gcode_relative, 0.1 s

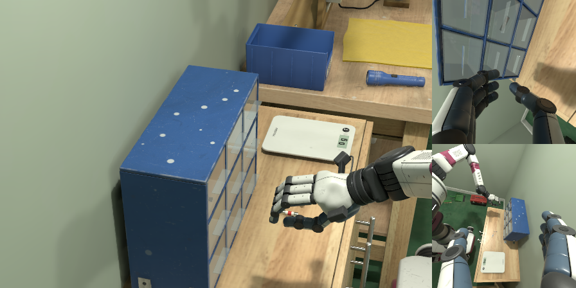R 440 -154 711, 13 81 -57, 94 7 32, 126, tips 0 -75 145, 23 74 147, 0 74 147, -23 74 147. L 489 349 208, 81 -5 -58, -58 -16 -80, 18, tips 0 19 144, 23 -17 146, 0 -17 146, -23 -17 146. Camera 325 1346 1040, 23 -80 -56, -96 -27 -1

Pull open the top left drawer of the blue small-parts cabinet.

T1 G91 G1 X0.0 Y-0.1 Z0.0
T2 G91 G1 X7.8 Y-4.4 Z2.4 A1.0 B-3.9 C-0.3 S20.5
